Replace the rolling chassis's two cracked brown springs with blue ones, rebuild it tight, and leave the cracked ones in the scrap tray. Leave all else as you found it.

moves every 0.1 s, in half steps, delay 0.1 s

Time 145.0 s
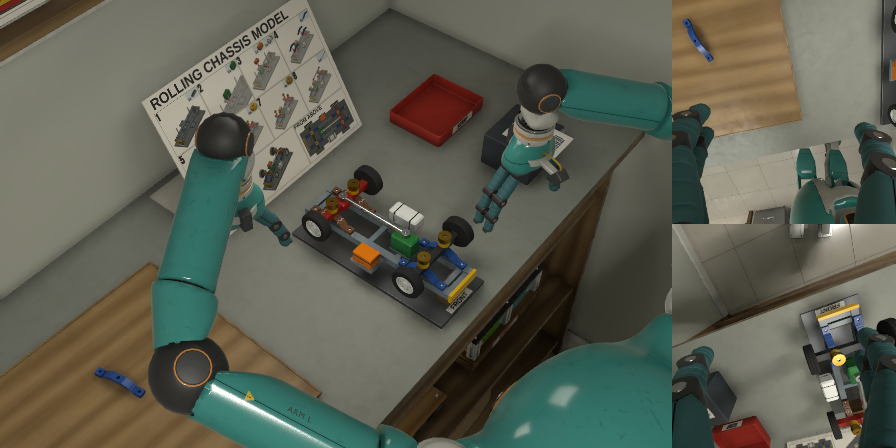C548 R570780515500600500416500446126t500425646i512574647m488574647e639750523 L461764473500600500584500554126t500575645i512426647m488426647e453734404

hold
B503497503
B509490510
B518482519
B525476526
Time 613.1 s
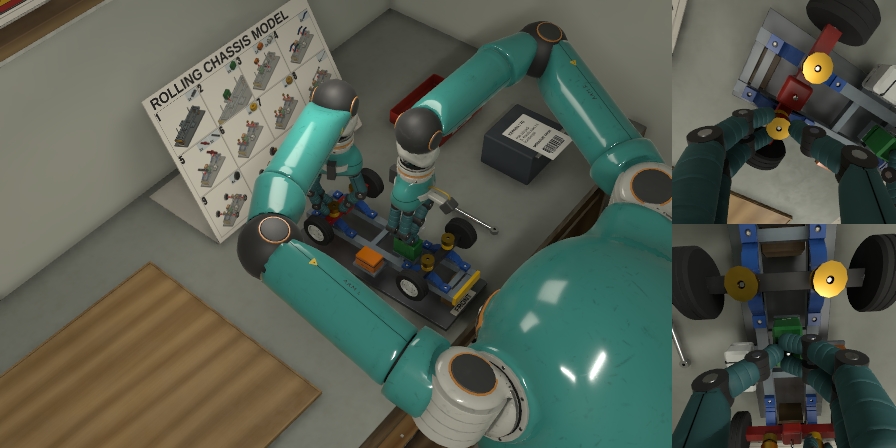C548 R527804521499600500438500422000t500491644i512503643m488504643e581747572 L495802536500600500598500480012t500512645i512484647m488483649e473748464

Li500525489m500517495
hold
hold
L492502503500508500500
L492502505500516500500
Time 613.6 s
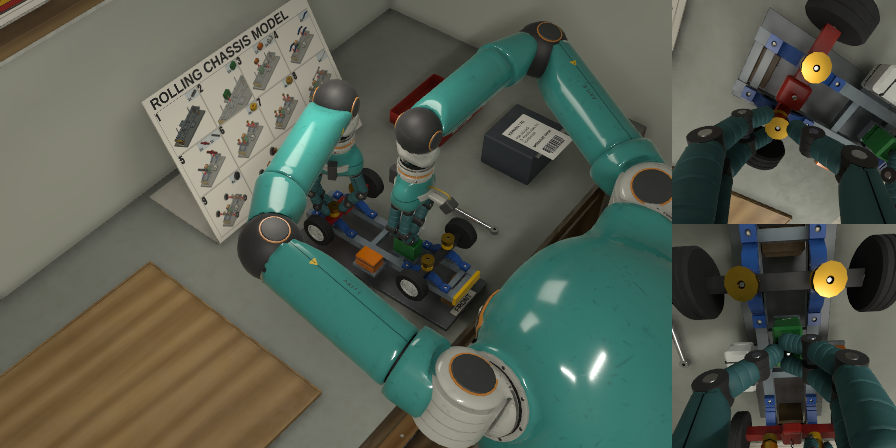C548 R527804521499600500438500422000t500491644i512503643m488504643e581747572 L496802535500600500598500480011t500511644i512483648m488483650e473748464

L494502504500520498500
L495502506500522498500
L492502505500522500500
L492500503502522500500
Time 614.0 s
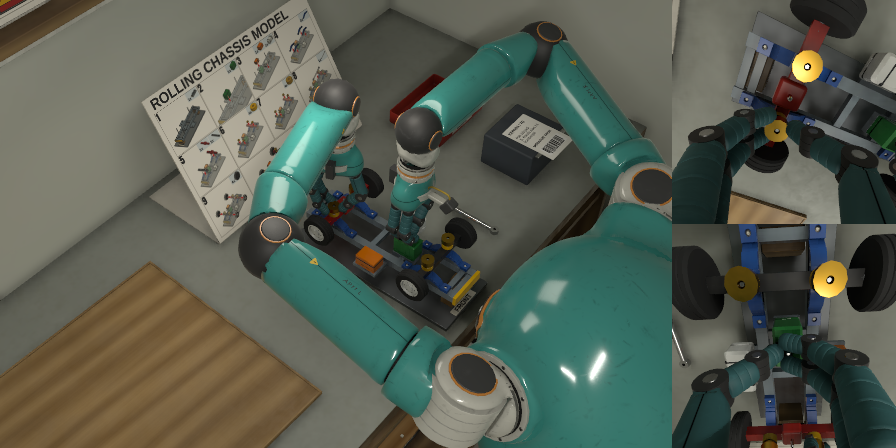C548 R527804521499600500438500422000t500491644i512503643m488504643e581747572 L496802536500600500594500467010t500510644i512486647m488481650e473749465

L492500503502524498500
L492500503500522498500
L492500503500514500500
hold
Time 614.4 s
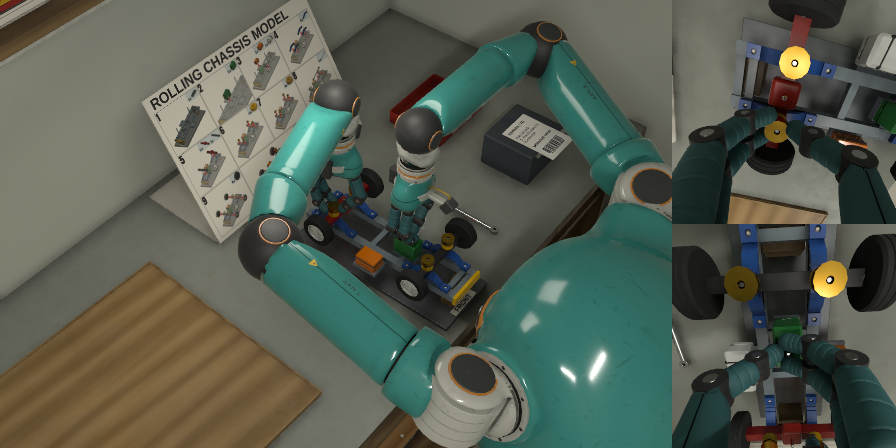C548 R527804520499600500438500422000t500491644i512503643m488504643e581747572 L496803536500600500588500452010t500510643i512486647m488481650e473749465

hold
Lt500476485i500517493m500515496
L490496501t500491496i500506498m500505499
L490490501502500498500t500501500i500499500m500499500
L492482501500498498500t500502500i500498500m500498500
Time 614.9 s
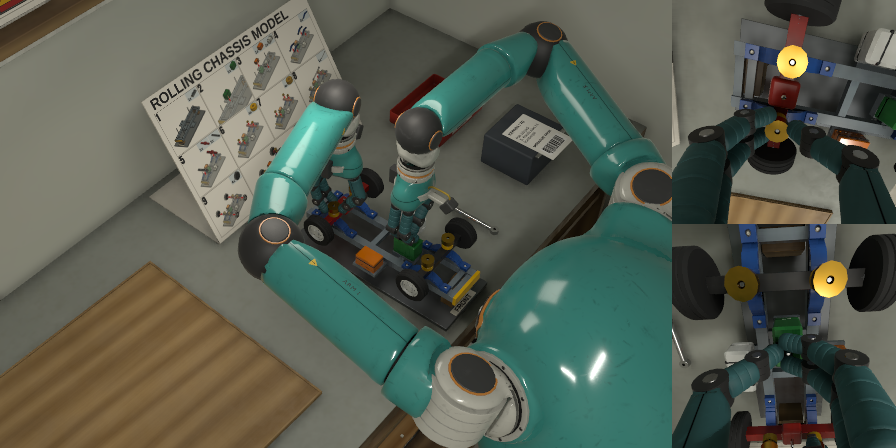C548 R527804521499600500438500422000t500491644i512503643m488504643e581747572 L496802536499600500587501450012t500512644i512485647m488480651e473749465

L494476500500494500500t500502499i500497499m500496499
L500478502500492500500t500502499i500496500m500495499
L507484511500486500500t500507501i500495500m500494498
L516488523500478500500m500498497
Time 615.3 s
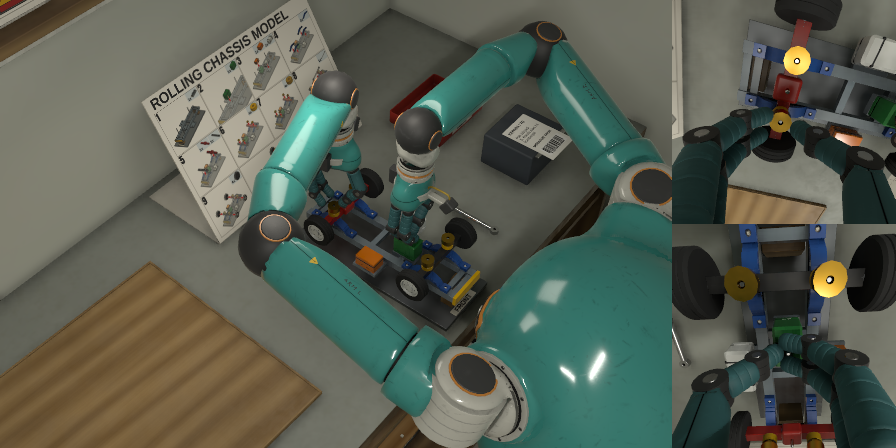C548 R527804520500600500438500422000t500491644i512503643m488504643e581747572 L495798536500600500589500455019t500515644i512482647m488476650e473747465

L523494532500472500500t500505502m500502498
L527498536500468500500t500503501m500503498
L527502536500468500500m500503499
L525504532502470500500
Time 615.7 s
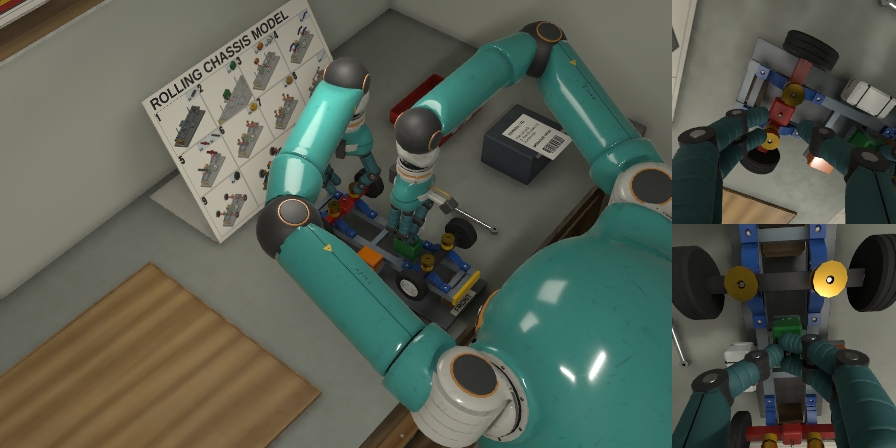C548 R527804521500600500438500422000t500491644i512503643m488504643e581747572 L501797543500600500597500475026t500521645i512479647m488477647e479746471

L516508523502478500500t500501500
L509512513500484500500
L502516506
L500520502
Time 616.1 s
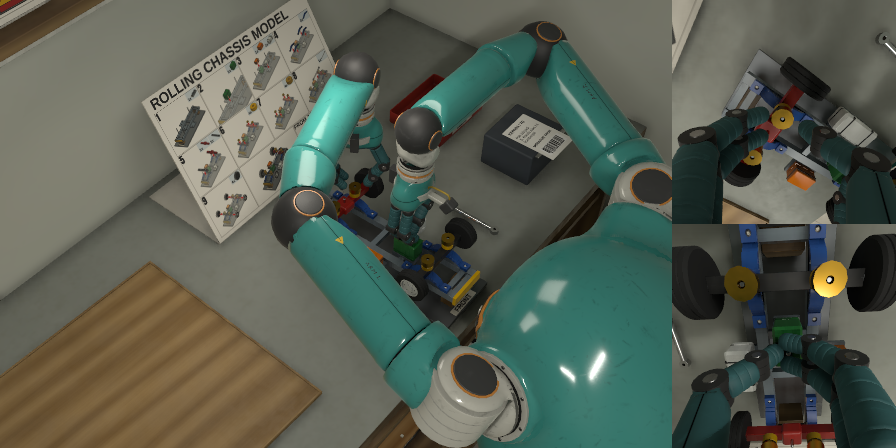C548 R527804521500600500438500422000t500491644i512503643m488504643e581747572 L504798547500600500600500490026t500522646i512479647m488478647e484747475

L498520500
L498516500
L498510500
hold
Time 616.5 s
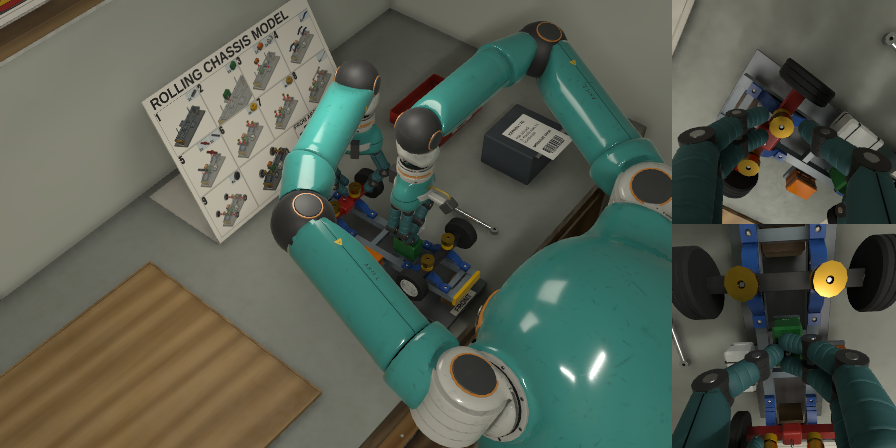C548 R527804521500600500438500422000t500491644i512503643m488504643e581747572 L504802547500600500600500490027t500522646i512479647m488478647e484749476

hold
hold
Lt500480496i500519496m500512500
Lt500471490i500521495
Lt500474490
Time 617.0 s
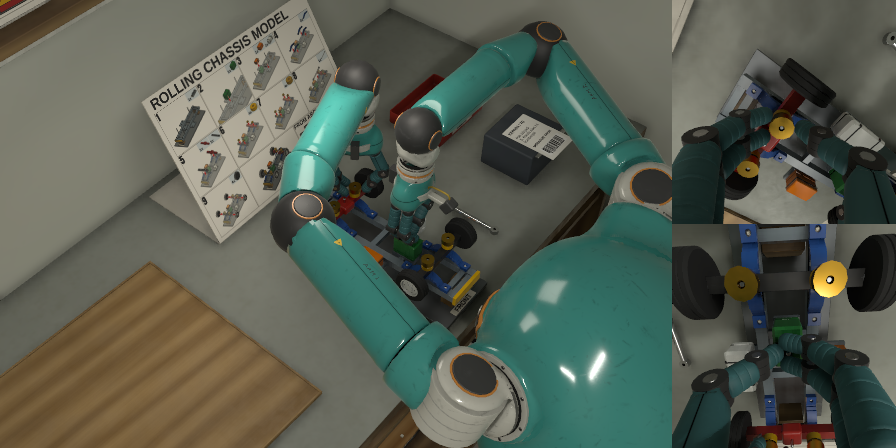C548 R527804521500600500438500422000t500491644i512503643m488504643e581747572 L504802547500600500600500490014t500515645i512485646m488483647e484749476

Lt500468482i500523491m500510498
Lt500467478i500524490m500515496
Lt500467477
Lt500468478i500525489m500516496
Lm500516495
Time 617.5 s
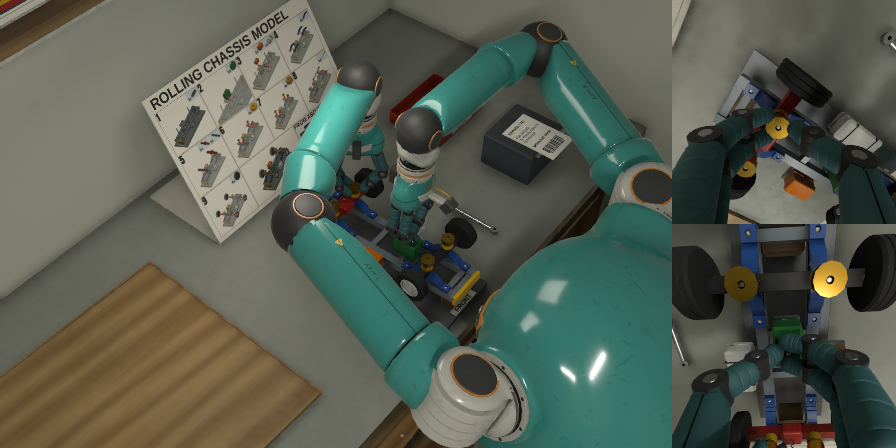C548 R527804521499600500438500422000t500491644i512503643m488504643e581747572 L505802547500600500600500490011t500511644i512483648m488483649e484749476

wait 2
L492502503500506498500
L492502503500514498500
L492502505500520500500
L493502507502524500500
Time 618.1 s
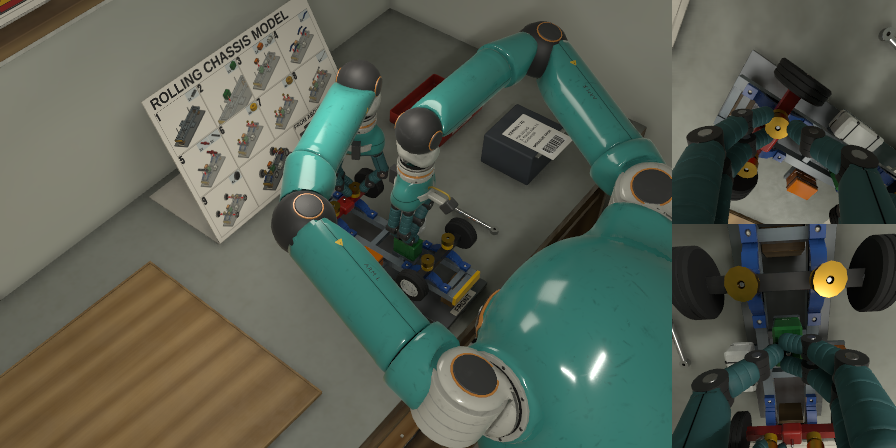C548 R527804520499600500438500422000t500491644i512503643m488504643e581747572 L505802547500600500599500485011t500511644i512483648m488483649e484749476

L493502507502524500500
L492502505500524498500m500517494
L492502501500526498500i500520491m500520493
L492502501500526500500
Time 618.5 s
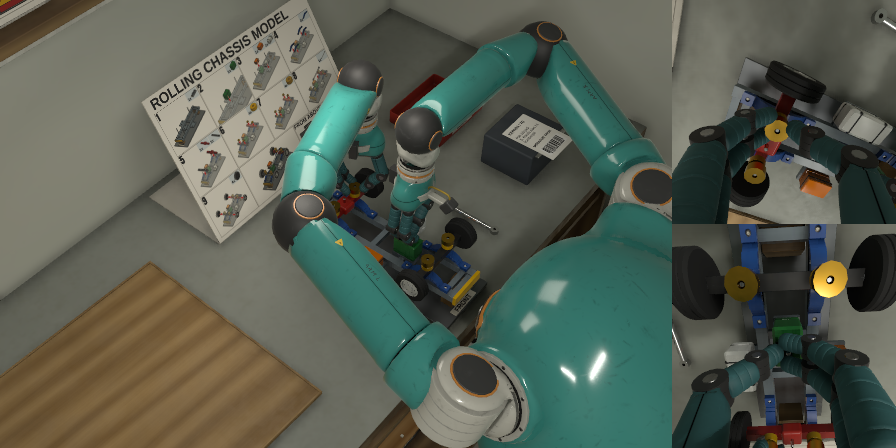C548 R527804521499600500438500422000t500491644i512503643m488504643e581747572 L505802548500600500595500469010t500510644i512486647m488481650e484749476

L490500501500516500500i499519492m499521493
Li499519492m499521492
Li499519492m499522492
hold
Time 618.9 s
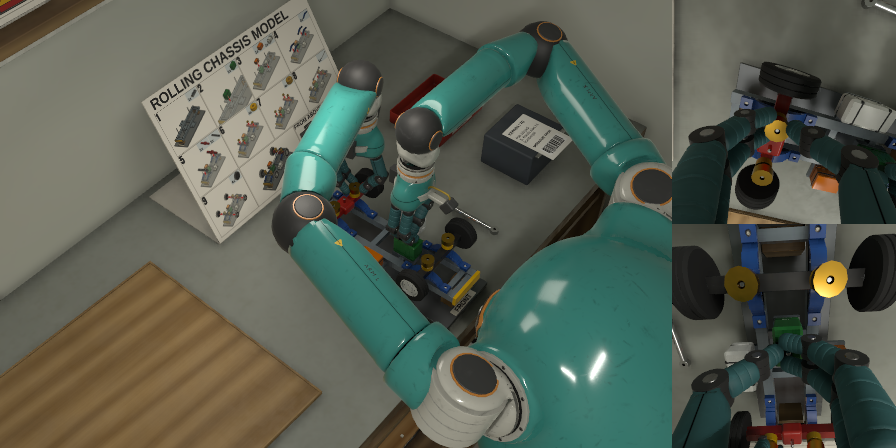C548 R527804521499600500438500422000t500491644i512503643m488504643e581747572 L505802547500600500591500458010t500510644i512485647m488481650e484750476

L490502503500504500500
L490502503500512500500
L490502503502520500500
Rt500506498i500501501m500500501 L488502501502522498500i500511495
L488502501500522498500m500522492
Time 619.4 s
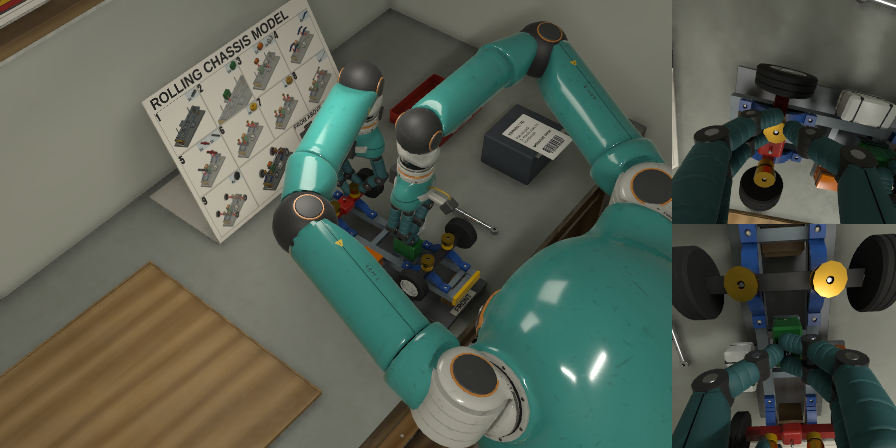C548 R527804520499600500438500422000t500491644i512503643m488504643e581747572 L506803547499600500587501451004t500508642i512491645m488482650e484750476

L490502501500522500500i500510496
Rm500501501 L490502503500520500500
L490502503500514500500
Rt500505498i500502501m500502501 Li499510496
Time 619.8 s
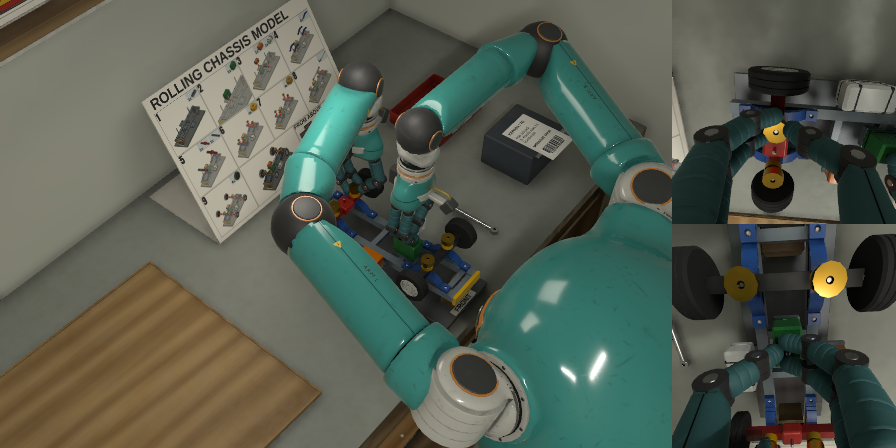C548 R527804520499600500438500422000t500491644i512503643m488503643e581747572 L506803547500600500579500439004t500508642i512491645m488482650e484750476

hold
Rt500504499 Li500507497m500525491
L486500501t500479487i500505498m500519494
R498510498t500505498m500501501 L486498501t500493497i500501500m500507499
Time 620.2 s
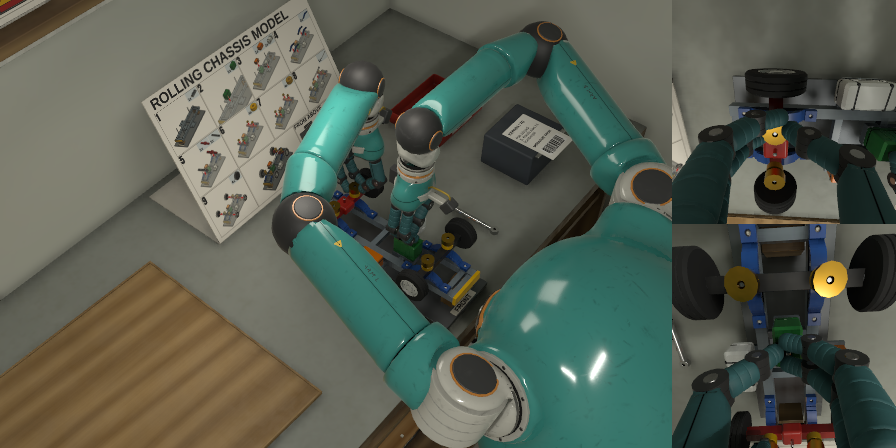C548 R527804520499600500438500422000t500491644i512503643m488504643e581747572 L506803547500600500577500436001t500506642i512496643m488480650e484750476

R498508498 L486494501t500501500i500496501m500499500
R498502498 L486488501t500502500i500493502m500498500
R500496498 L488482499t500502499i500491502m500497499
R500486498 L488478497t500502499i500491502m500496499
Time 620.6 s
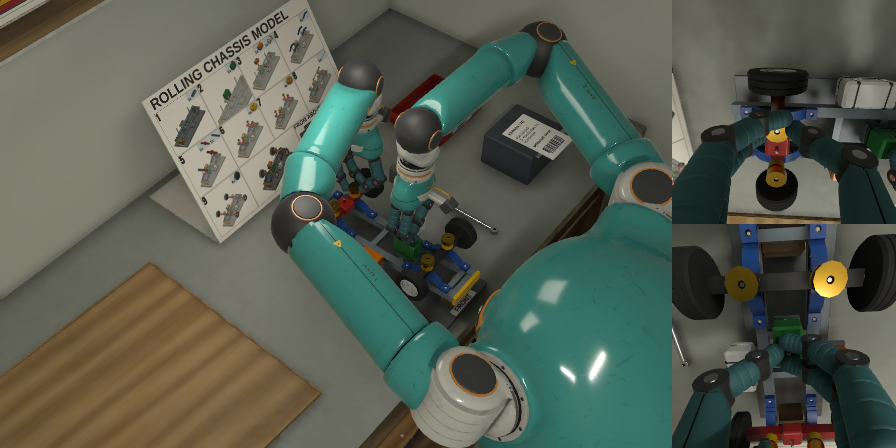C548 R527804521500600500438500422000t500491644i512504643m488504643e581747572 L505801547500600500577500436005t500510643i512498642m488478651e484750476

R498480496t500503499i500502501m500502501 L490478497t500512501i500481503m500494497
R498488498t500495503i500505503m500506503 L498486498t500511503m500497498
Lt500509502i500489502m500500497
Rt500495502i500504502 Lt500505502m500502499
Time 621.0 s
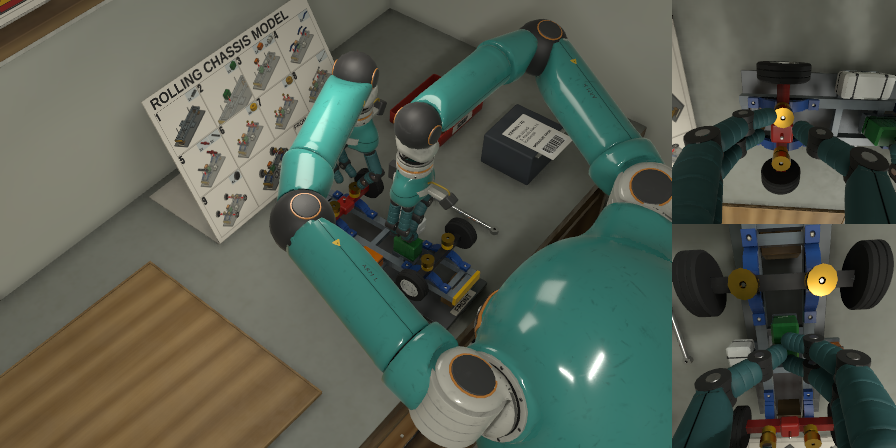C548 R527801520500600500438500422000t500493643i512506645m488506645e581746572 L504797547500600500577500436023t500519643i512482645m488474648e484748475

Li500498501m500503499
R500500500
hold
L502502500t500501500
hold
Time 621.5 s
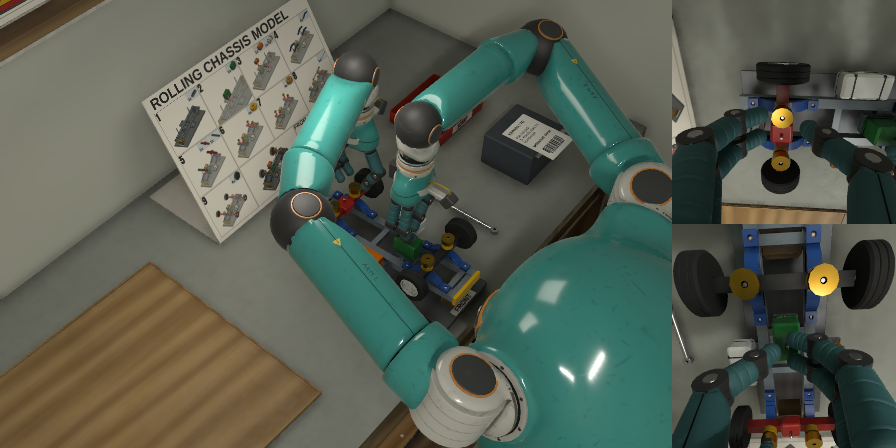C548 R527801520500600500438500422005t500488645i512510647m488510647e582746572 L504797547500600500577500436029t500523645i512478646m488477647e484748476

hold
hold
R500492500t500492500i500508500m500508500 L500494500500496500500e502490498
R502484500t500491500i500509500m500509500 L500486498500488500500
R504476504 L497478492500478500500
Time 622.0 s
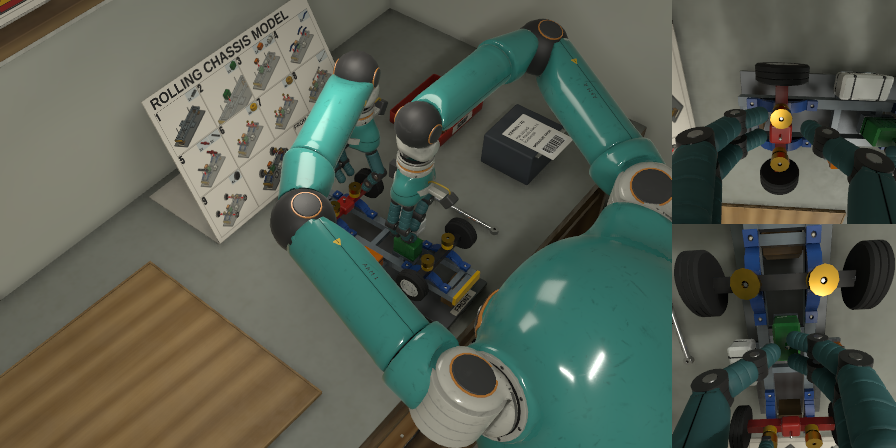C548 R527801520500600500438500422007t500487645i512511647m488512647e582746572 L504797547500600500578500437030t500524645i512478646m488477647e484747475

R509472509 L493480485500468500500
R516476521 L488480475500448500500
R527484532 L485486467500432500500
R540492545500502500500 L483488459500424500500
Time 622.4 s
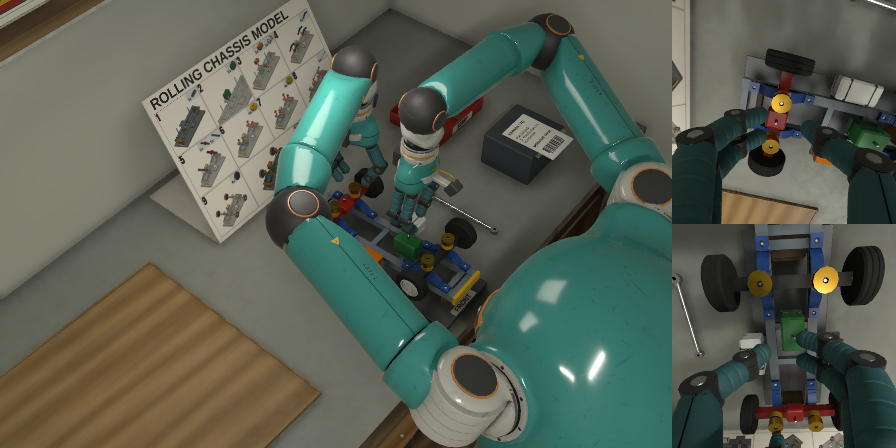C548 R529795523500600500438499422022t500480645i512519647m488519647e585743572 L503793544500600500591500459030t500524645i512478646m488477647e482744473

R547500552 L482488455500422500500
R551504556 L482490453500422500500
R553504556 L482494451500422498500
R553506558500502498500e581500509 L482494451500422498500e472480454
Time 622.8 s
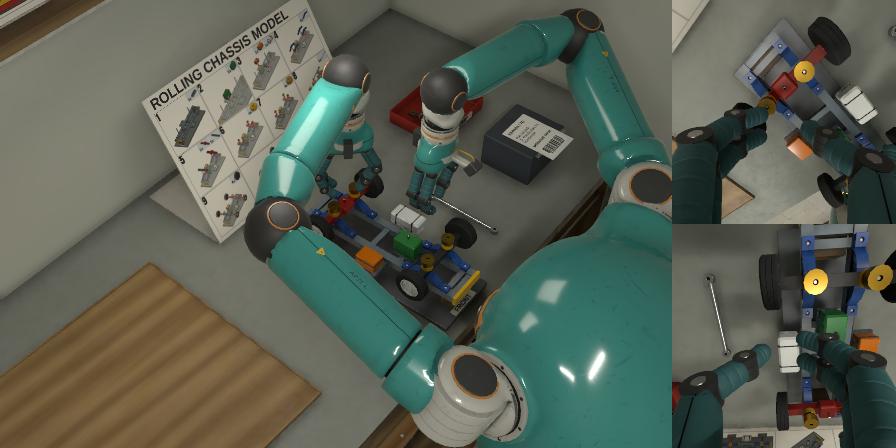C548 R538795533499600499437499422022t500480645i512519647m488519647e599744577 L499790534499600501599501515030t500524645i512478646m488477647e475741464

R551508558 L482494455498422500500e478480458
R547514556 L483492459498422500500e483480461
R540526549 L483494461500422500500e483484461
R533538539502502500500 L483494463500422500500e485484463
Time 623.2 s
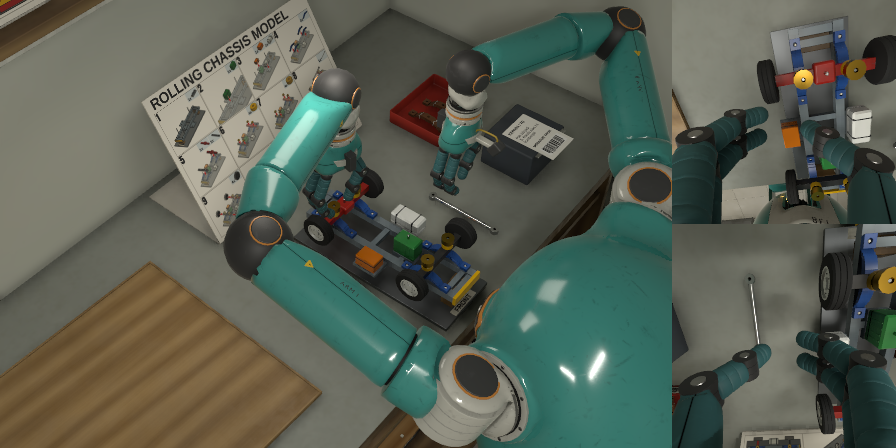C548 R549797546500600499437499423022t500480645i512519647m488519647e616745578 L495789524500600500574500567030t500524645i512478646m488477647e470737454

R527552532 L485498465500422498500e487486465
R520558524 L485498469500424498500e491484469
R514562519 L488500471498424500500
R507556511 L488496471498422500500
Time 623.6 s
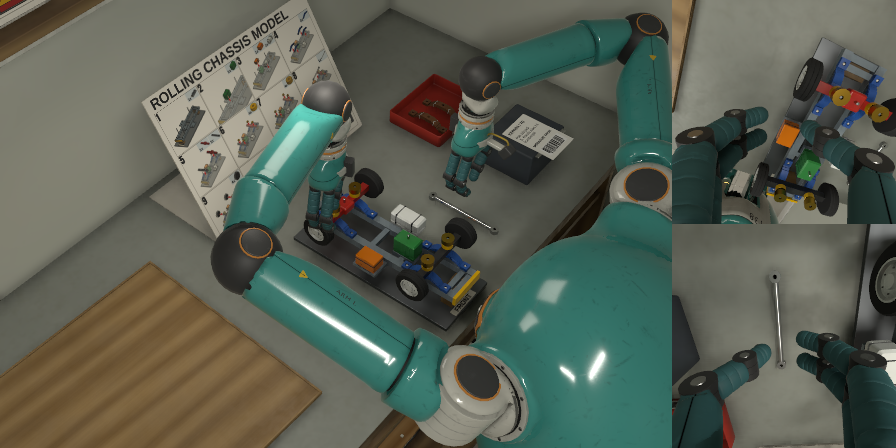C548 R555807553500600500436500423022t500480645i512519647m488519647e625749579 L492788517500600500525500597030t500524645i512478646m488477647e467733446

R504550504 L488500471500422500500
R500538500 L488502471500422500500
R498524500 L488500471500424500500
L488500471500428500500e497484468
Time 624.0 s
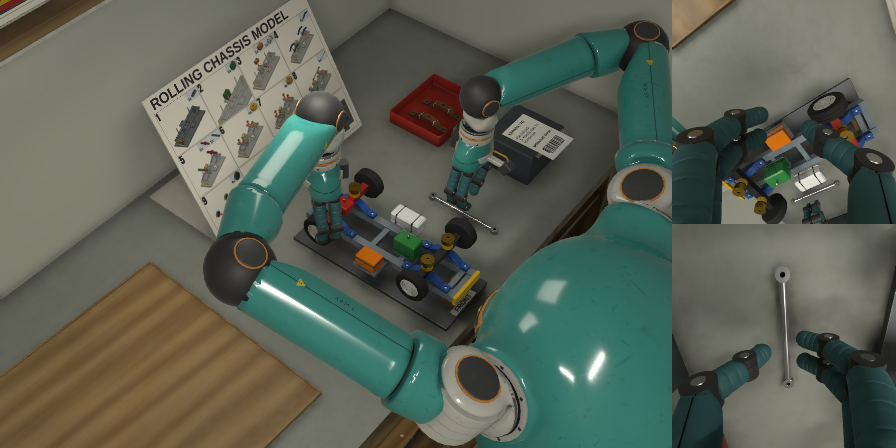C548 R556818555500600500436500423022t500480645i512519647m488519647e626753579 L490788510500600500467500595030t500524645i512478646m488477647e466731440

R500504500 L490500473500434500500e498484470
R500500500 L492500479500448498500e498490478
L495500486500464500500
L495504492498482500500
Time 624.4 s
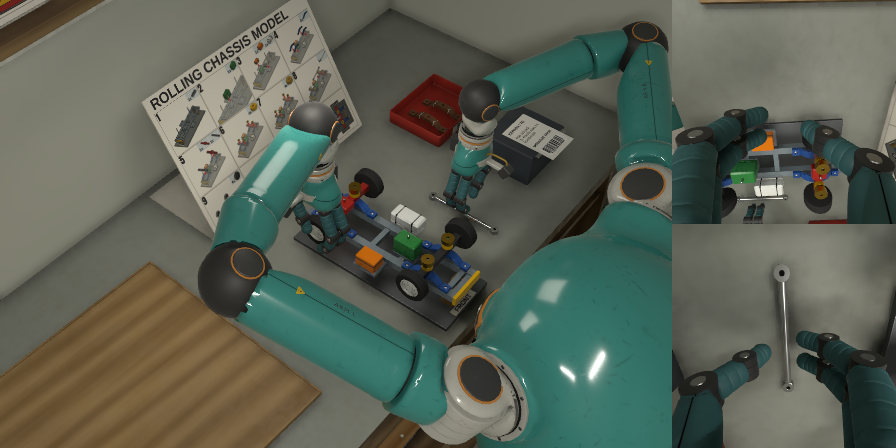C548 R556819555500600500436500423022t500480645i512519647m488519647e626753579 L487788505500600501427500569030t500524645i512478646m488477647e465728433

hold
L500500500
L500500500500500500500
Rt500503500i500498500m500497500
R500506500t500506498i500495498m500495498 L500500500
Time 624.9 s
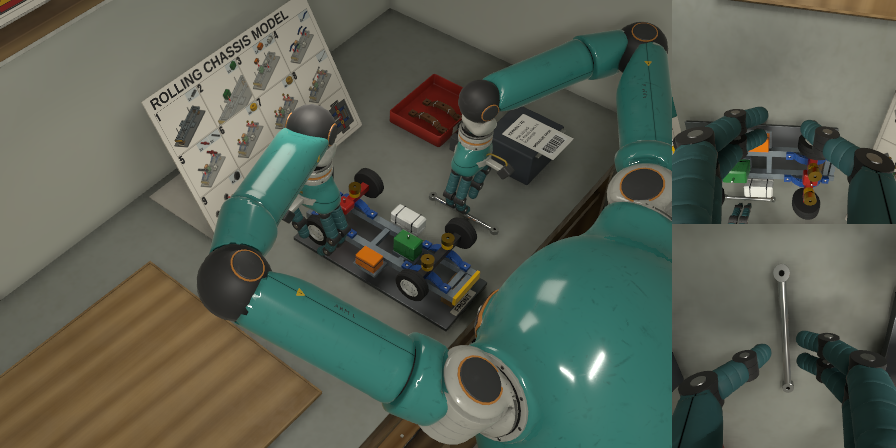C548 R556819555500600500436500423022t500480645i512519647m488519647e626754579 L487788504500600500422500562030t500524645i512478646m488477647e465727432

R500512500t500502500i500498500m500498500
R500516498t500506498i500495498m500495498
R500520498t500498501i500501501m500501501
R500520500t500499501
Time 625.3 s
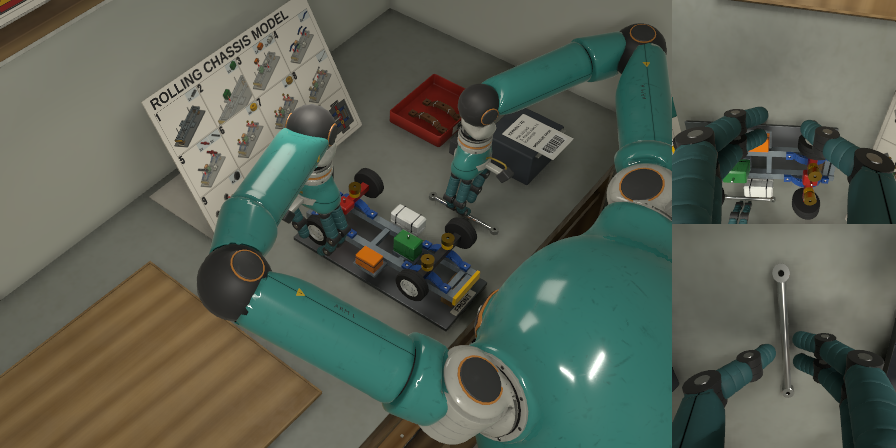C548 R556822555500600500436500423013t500485644i512515646m488515646e626755580 L487788504500600500422500562030t500524645i512478646m488477647e465727432

R500516502i500502501m500502501
R500510502
R500508500
R500508500
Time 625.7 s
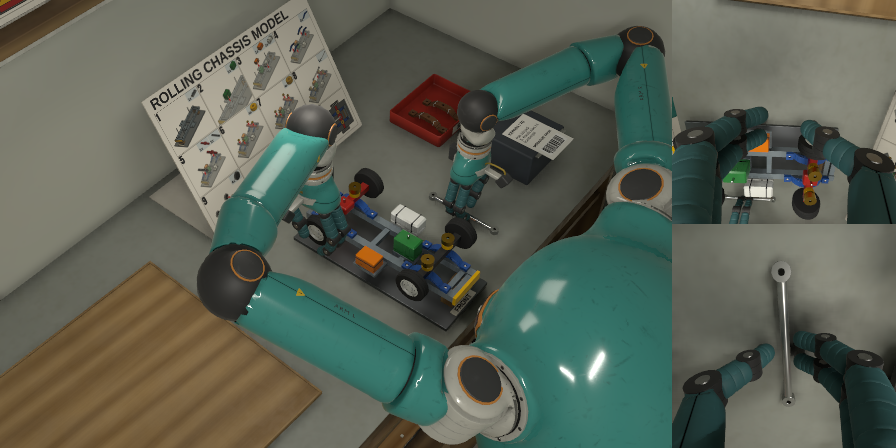C548 R556825555500600500436500423017t500483646i512517647m488516647e626756580 L487788504500600500422500562030t500524645i512478646m488477647e465727432

R500508500
R500506500
R500504500
hold
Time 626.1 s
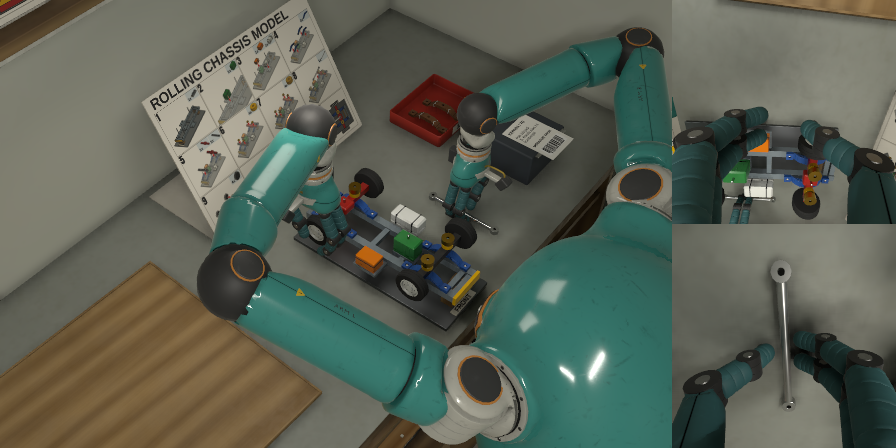C548 R556827555500600500436500423017t500483646i512517647m488516647e625757580 L487788504500600500422500562030t500524645i512478646m488477647e465727432

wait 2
Rt500505500i500495500m500495500
R500502500
Rt500505500i500495500m500495500
Rt500505500i500495500m500495500
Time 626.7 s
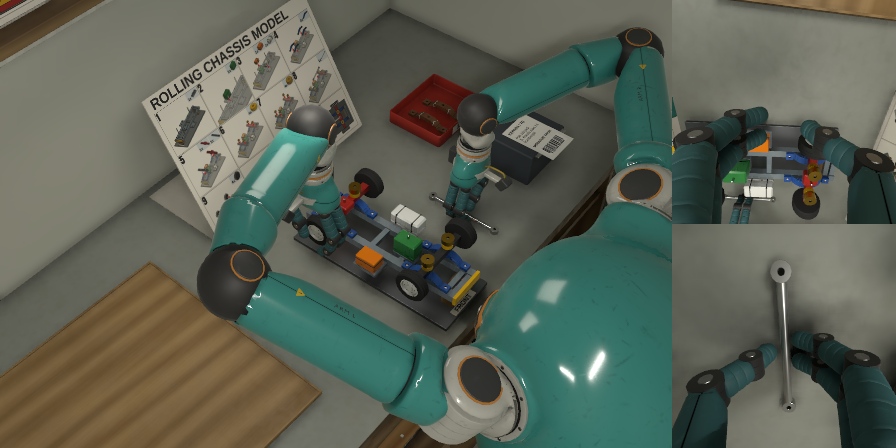C548 R556827555500600500436500423010t500486646i512514647m488513647e625757580 L487788504500600500422500562030t500524645i512478646m488477647e465727432

Rt500505500i500495500m500495500
Rt500505500i500495500m500494500
Rt500503499i500498499m500497499
Rt500506497i500496498m500495498
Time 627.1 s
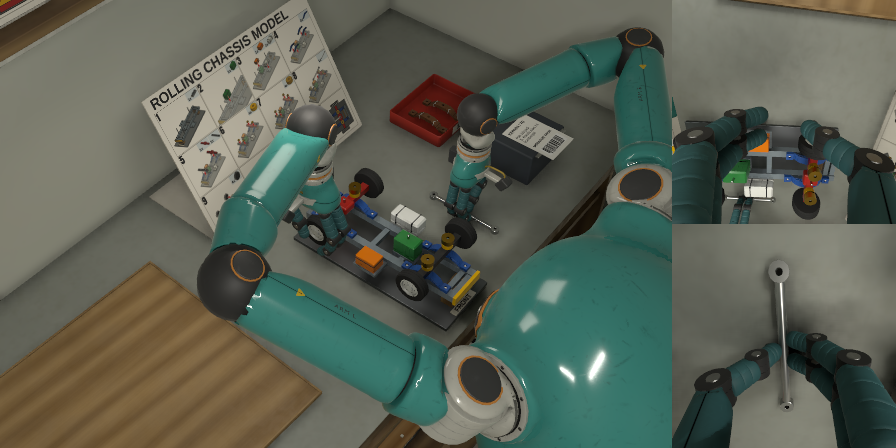C548 R556827555500600500436500423002t500490646i512509647m488509647e625757580 L487788504500600500422500562030t500524645i512478646m488477647e465727432

Rt500508496i500494497m500494497
Rt500508497i500494498
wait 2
R500498500
R500492498
R500488498
R500486498
R500482500t500503499m500497499
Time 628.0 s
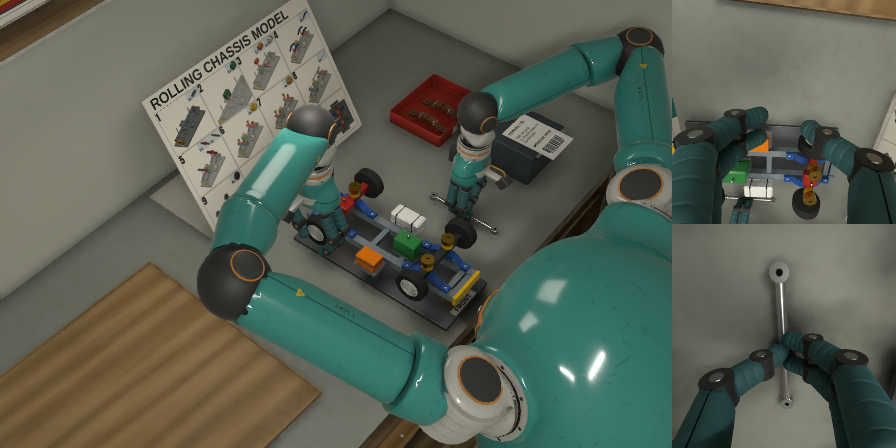C548 R556825555500600500436500423000t500495644i512505646m488505645e626756580 L487788504500600500422500562030t500524645i512478646m488477647e465728432

R500480500t500504498i500497499
R500488500i500496499m500496499
R500496500t500505497i500496498m500495498
Rt500506497i500495498
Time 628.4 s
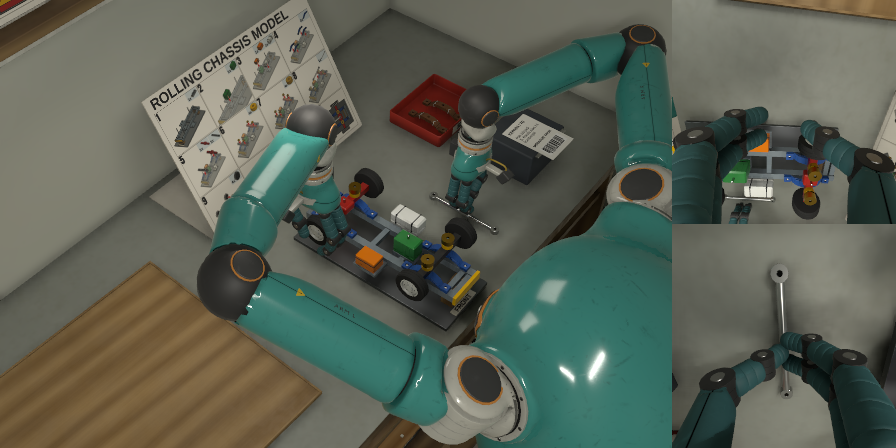C548 R556822554500600500436500423000t500496644i512505646m488505645e626755580 L487788504500600500422500562030t500524645i512478646m488477647e465727432

Rt500507497i500495498m500494498
Rm500495498
Rt500496502i500505502m500505502
Rt500471508i500527507m500527507
Rt500451508i500549506m500549506
Rt500442501i500555501m500554502
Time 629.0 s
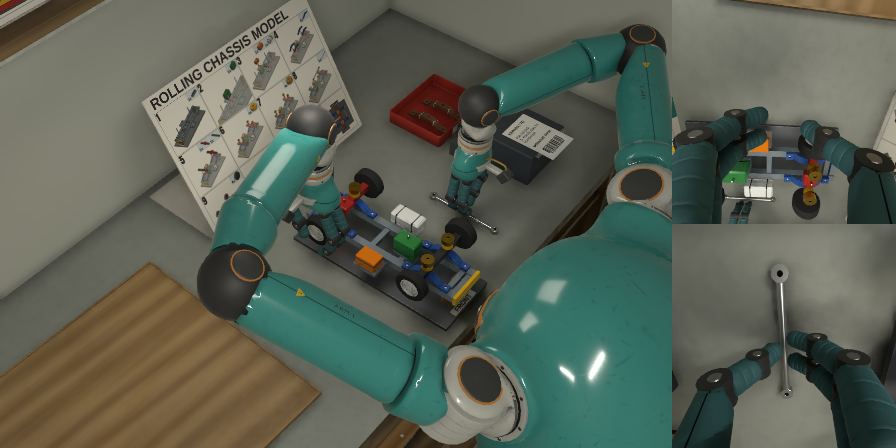C548 R556822555500600500436500423019t500482649i512518650m488518650e626755580 L487788504500600500422500562030t500524645i512478646m488477647e465727432

Rt500458496
Rt500474494i500526495m500526495
Rt500487496i500516496m500516495
Rt500492497
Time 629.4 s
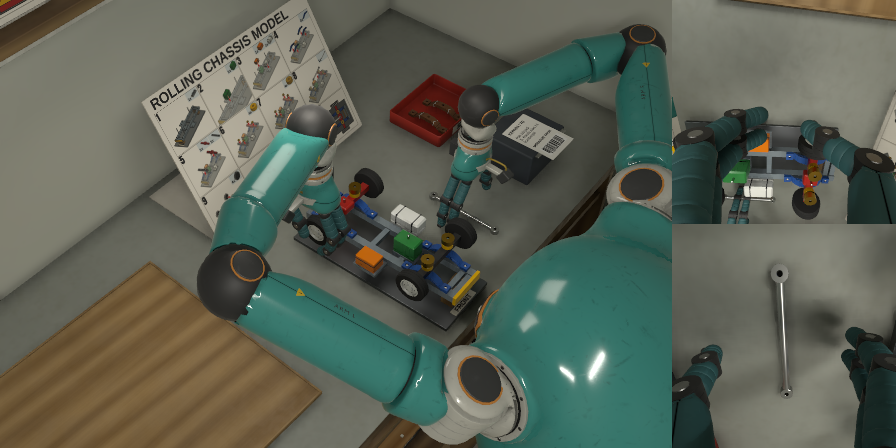C548 R556822554500600500436500423119t500430647i512567649m488566650e626755580 L487788504500600500422500562030t500524645i512478646m488477647e465727432

Rt500495498
Rt500503499i500497499m500498499
R500500502t500512500i500488500m500489500
Rt500512500i500489499m500489500
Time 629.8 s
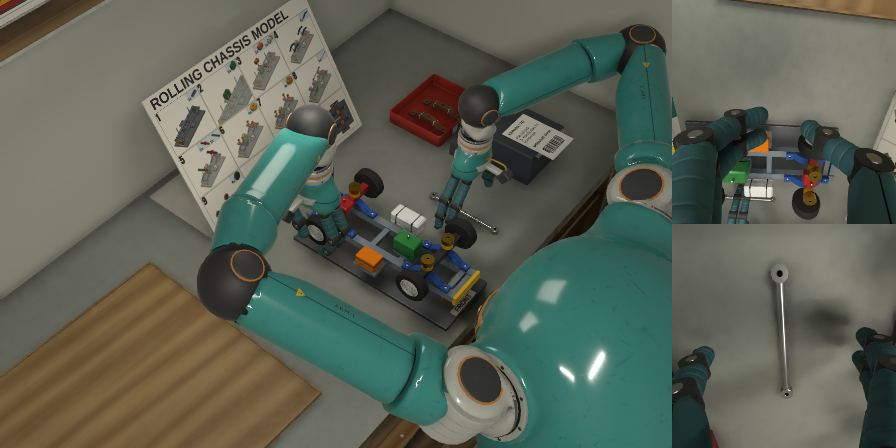C548 R556822555500600500436500423126t500428646i512571647m488571647e626755580 L487788504500600500422500562030t500524645i512478646m488477647e465727432

R500502502t500511499i500490499m500489499
Rt500507499i500490499m500490499
Rt500506500i500489500m500489500
Rt500505500i500488500m500488500
